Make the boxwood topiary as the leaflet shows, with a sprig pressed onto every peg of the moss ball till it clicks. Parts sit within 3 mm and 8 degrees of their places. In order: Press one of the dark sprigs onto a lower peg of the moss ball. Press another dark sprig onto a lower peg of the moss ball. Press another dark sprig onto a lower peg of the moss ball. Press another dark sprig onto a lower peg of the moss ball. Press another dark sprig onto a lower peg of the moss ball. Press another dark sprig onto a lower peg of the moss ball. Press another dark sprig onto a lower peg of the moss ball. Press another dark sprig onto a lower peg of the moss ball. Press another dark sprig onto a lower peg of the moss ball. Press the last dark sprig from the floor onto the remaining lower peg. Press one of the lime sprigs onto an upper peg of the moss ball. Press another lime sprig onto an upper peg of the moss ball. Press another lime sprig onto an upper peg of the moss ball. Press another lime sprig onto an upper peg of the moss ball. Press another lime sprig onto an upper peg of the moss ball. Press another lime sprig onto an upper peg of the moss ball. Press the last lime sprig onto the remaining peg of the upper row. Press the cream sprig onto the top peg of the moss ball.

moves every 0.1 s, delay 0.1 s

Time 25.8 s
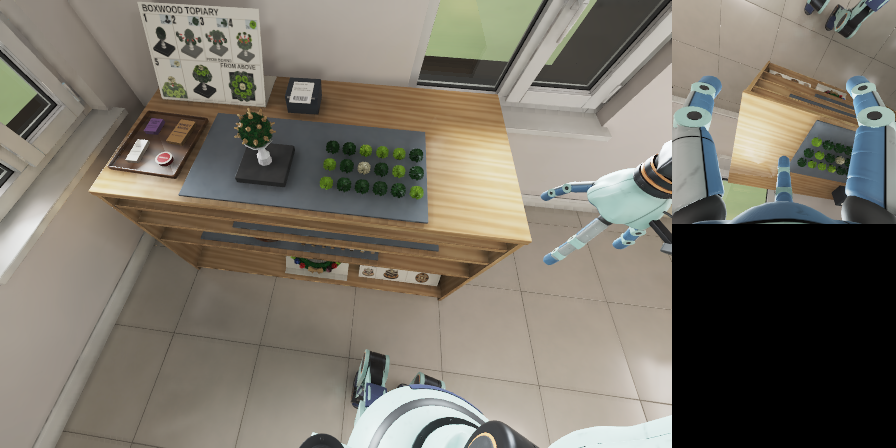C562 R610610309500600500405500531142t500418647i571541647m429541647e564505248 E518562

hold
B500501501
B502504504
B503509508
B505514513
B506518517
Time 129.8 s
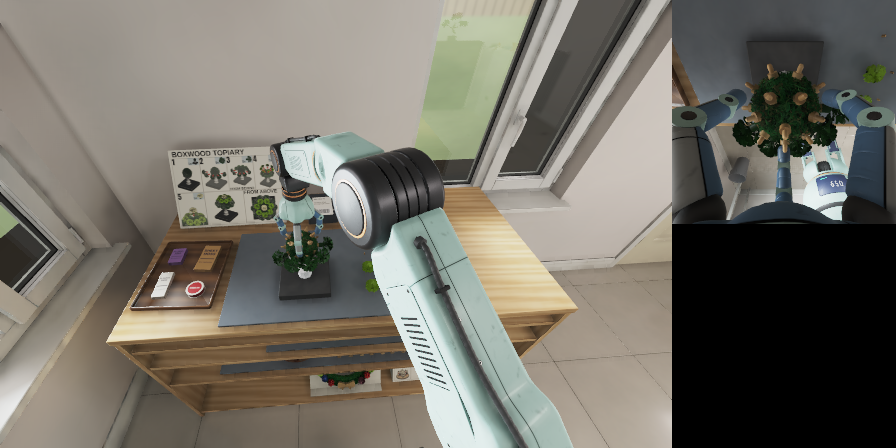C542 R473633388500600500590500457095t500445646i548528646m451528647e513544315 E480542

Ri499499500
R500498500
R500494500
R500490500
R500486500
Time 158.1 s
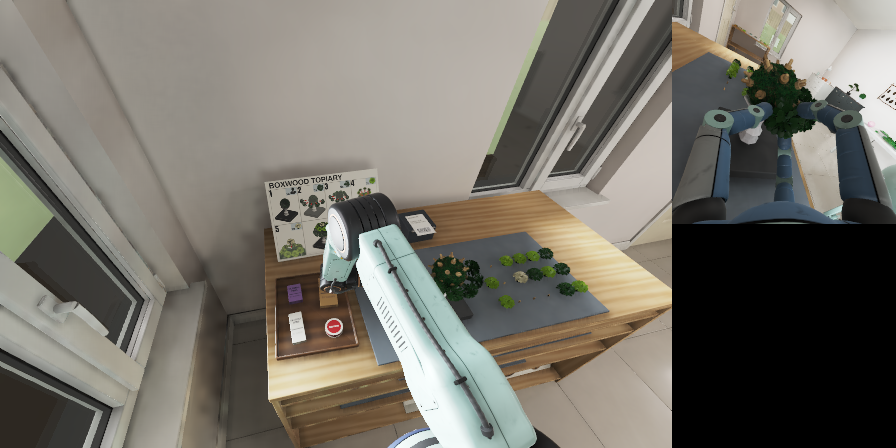C542 R559654370600498500500500400033t500477646i521513646m479513646e510576338 E480542

hold
R502500501
hold
R502500500
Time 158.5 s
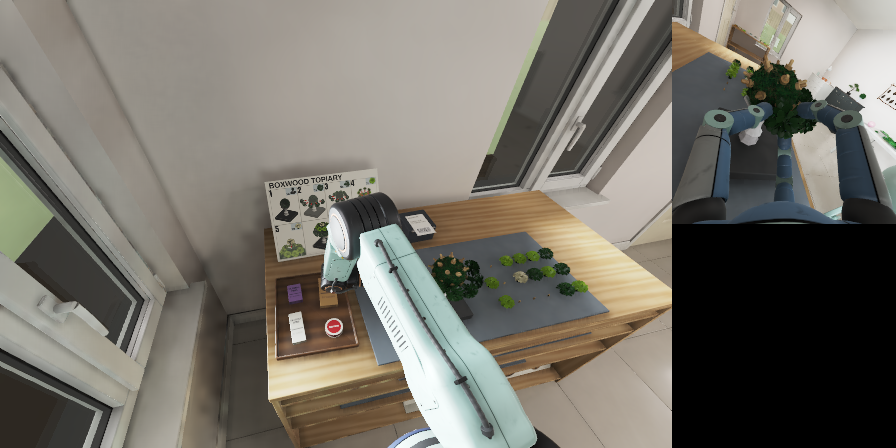C542 R559654370600498500500499400033t500477646i521513646m479513645e511576338 E480542

R502500500
R503500501
hold
R503500500
R504500500
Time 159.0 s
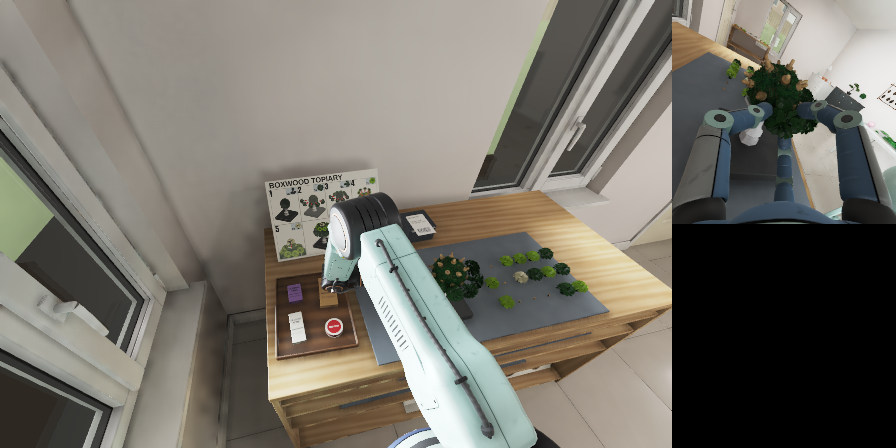C542 R560654370600498500500499400033t500477646i521513646m479513645e511576338 E480542

hold
R504499501
R505499501
R500500500
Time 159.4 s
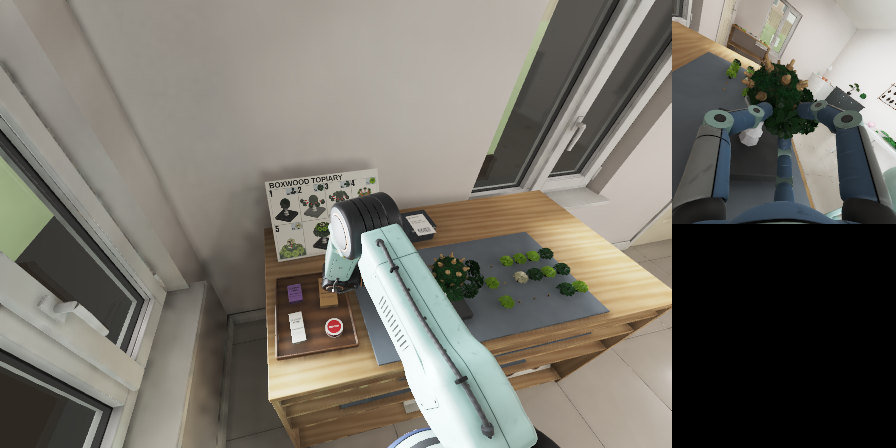C542 R561654371600498500500499400033t500477646i521513645m479513645e512576338 E480542

hold
hold
R500499500
hold
hold
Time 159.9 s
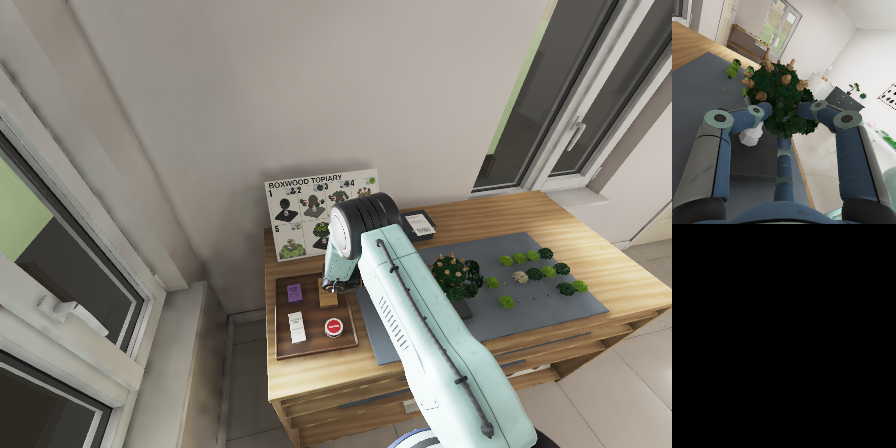C542 R560655370600498500500499400033t500476646i521513645m479513645e511576338 E480542

hold
R500500500
R501500500i482488491m519489491
hold
R501500500
R502500500
R503500501
hold
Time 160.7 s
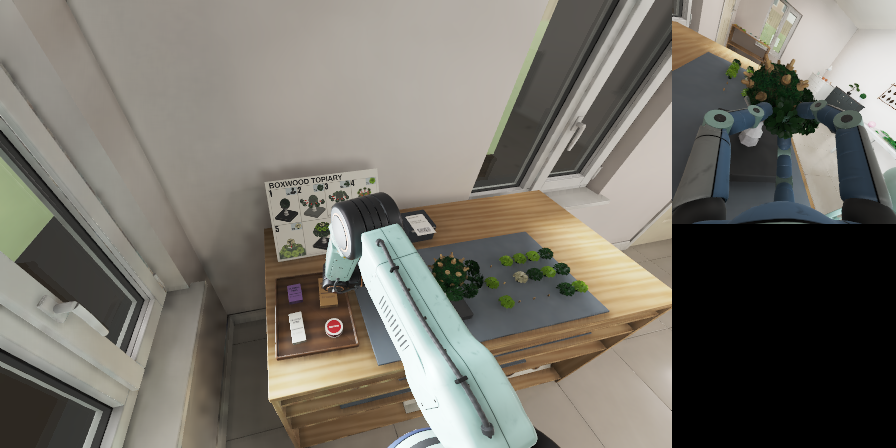C542 R561655370600498500500500400033t500476646i521513646m479513645e512576338 E480542

R502500500
hold
R502500501
hold
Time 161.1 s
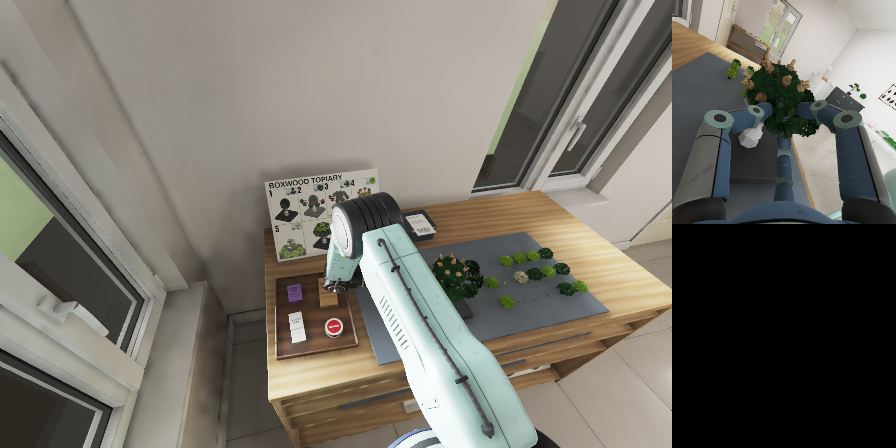C542 R561655371600498500500500400033t500476646i521513646m479513645e512576338 E480542

R502500501
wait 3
R500500500
hold
hold
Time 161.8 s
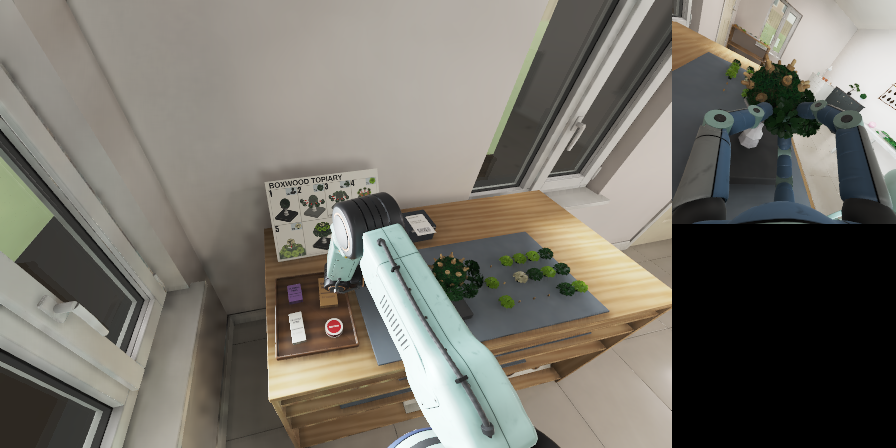C542 R561655371600498500500500400034t500476646i522513646m478513646e512576338 E480542

hold
R500500500
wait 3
Rt500511495i486490493m514491493
Rt500504499i495497498m505497498
Rt500499500i501501500m499501500
Rt500497500i503502500m497502500
Rt500495500i504502500m496502500
hold
Rt500497500m499500500
Rt500498500m499500500
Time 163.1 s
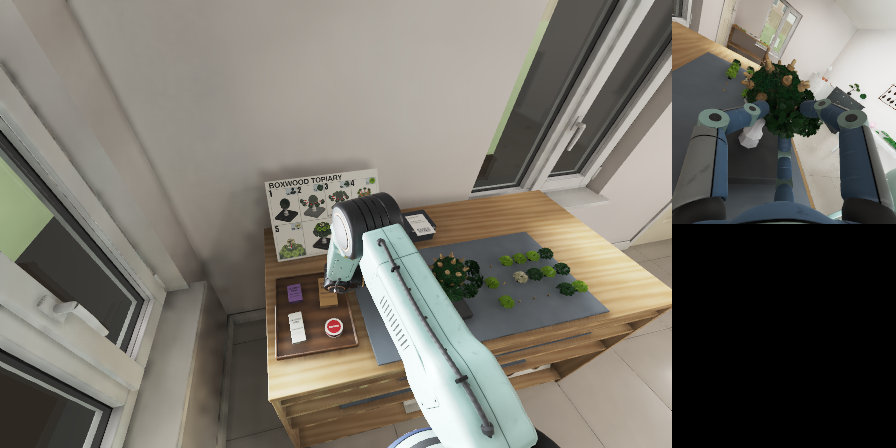C542 R561655371600498500500500400044t500471646i526516646m474515646e512576338 E480542

Rt500498500i501500500
R497500499
R494499498m499500500
R489499498
R486498497
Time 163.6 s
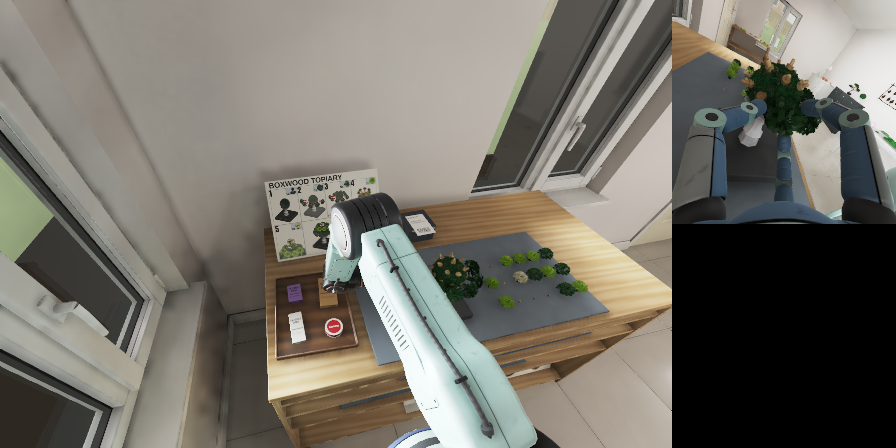C542 R560655370600498500500500400046t500469646i527516646m474515646e510576338 E480542

R486492497499499501500
R488484497496497501500
R494474498491495503500
R500467499486492505500
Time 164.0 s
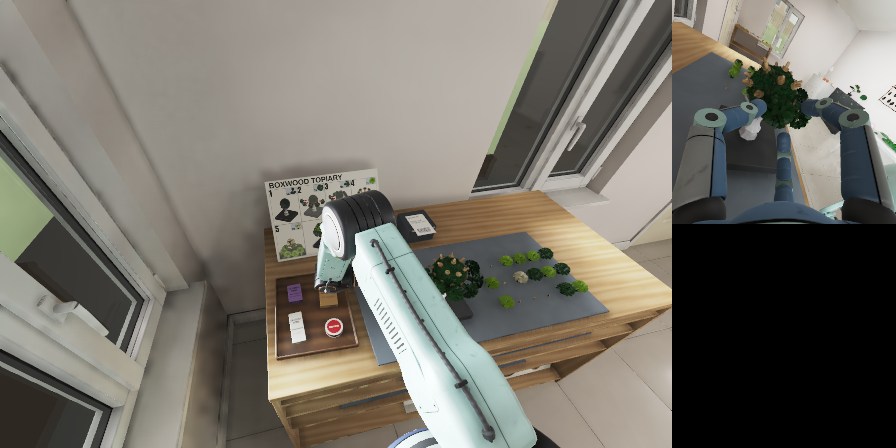C542 R554650369600500504504495400046t500469646i527516646m473515646e508568334 E480542

R507465499482490506500
R512467500481489506500
R515471501481488506500
R518474501480487507500
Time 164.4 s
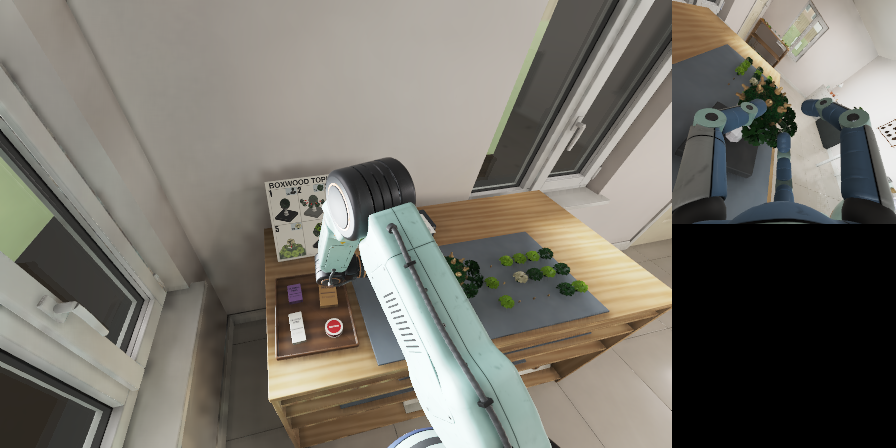C542 R558636369598511518520470407046t500469646i527516646m473515646e513547325 E480542

R521476501480487507500
R524478501481487506500
R526481502481487505500
R528483503481486505500
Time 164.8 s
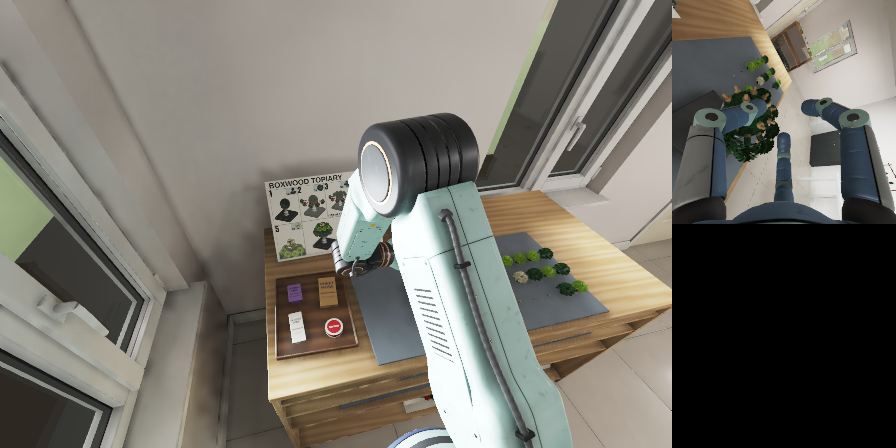C542 R567626370591528531541448425046t500469646i527516646m473515646e525529314 E480542

R530485504481485504500
R533487503482485503500
R535490503481484502500
R537492503481484501500t500499500i501500500
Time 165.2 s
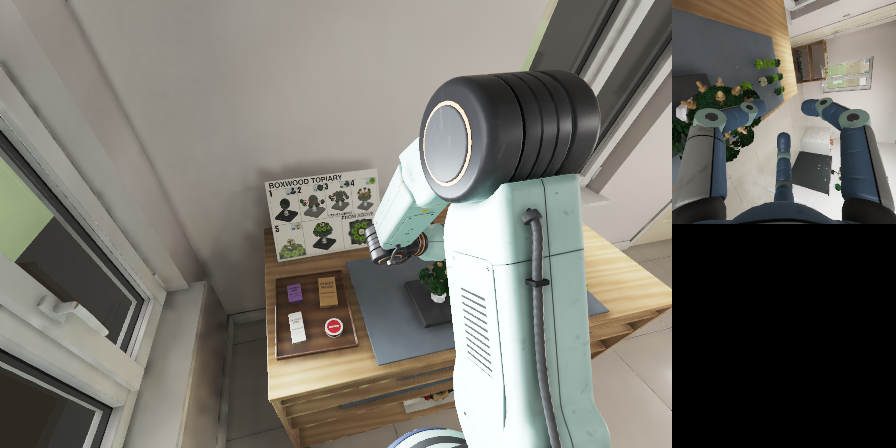C542 R580620372581542540558433454046t500469646i527516646m473515646e538519302 E480542

R537494504482484500500
R539496504482484499500
R540499504482483498500
R540501505483483498500m499501500
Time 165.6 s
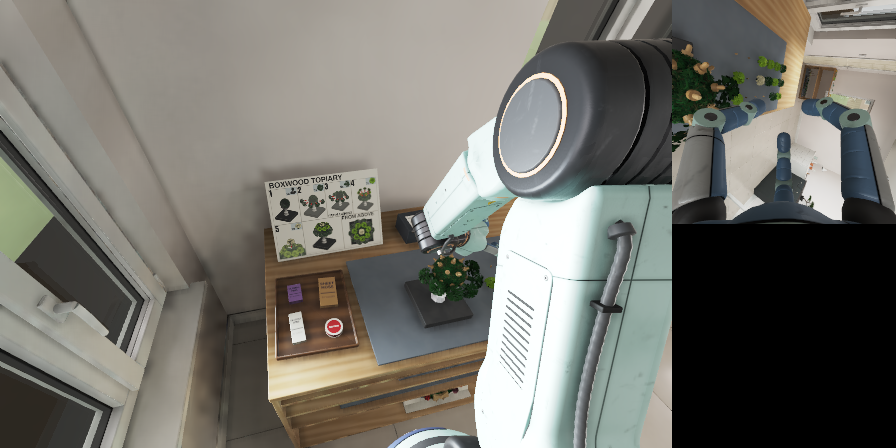C542 R597619374571554545564424489047t500468646i527516646m473515646e548514295 E480542

R541503505483483497500
R541504504484483496500
R541506504484483496500
R541508504484482496500i501501500
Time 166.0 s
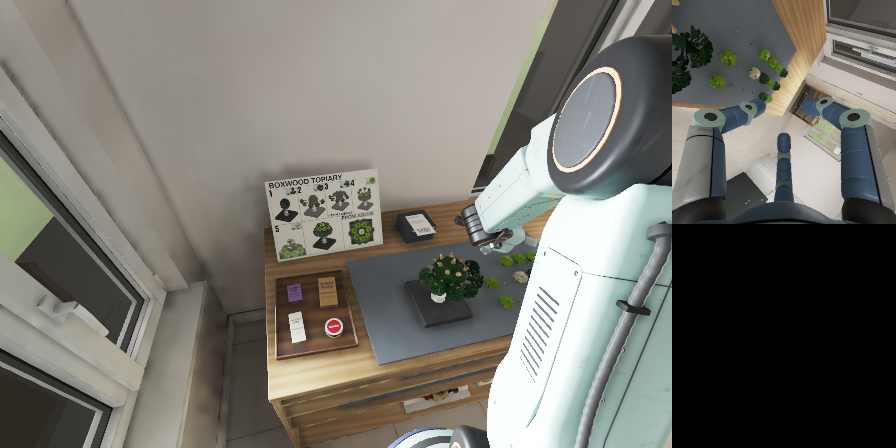C542 R614621376562562548558423525048t500468646i528516646m472516646e557515295 E480542

R542510505485481496500
R542511504485482496500
R542513504486481495500
R541515504486480495500t500499500m499500500
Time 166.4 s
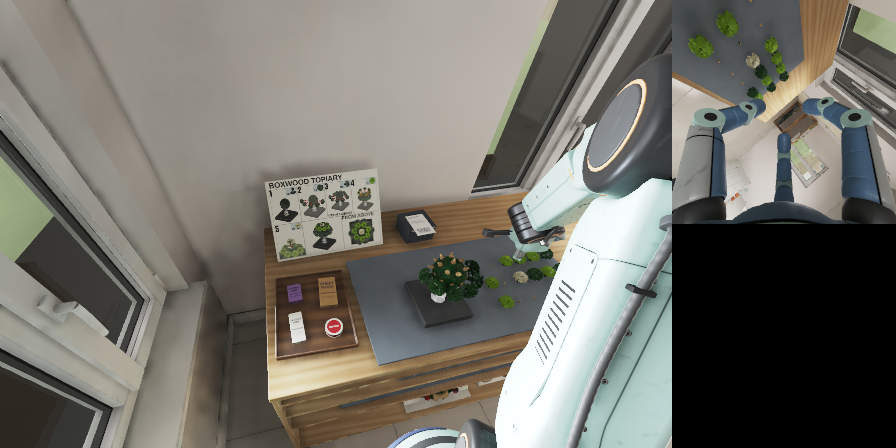C542 R632625378553570548542429556049t500468646i528517646m472516646e568519299 E480542

R541517504487481495500
R539516504488482496500
R523510502493489497500
R507502501498496499500
